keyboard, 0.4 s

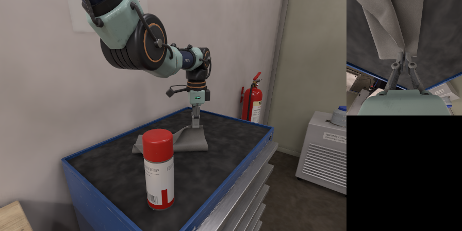R 77 284 650, 0 100 0, -3 0 100, 4. Base. Camera 354, -1 36 93, 100 2 0

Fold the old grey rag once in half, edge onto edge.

> d8 f29 w18 i1 l1 x4
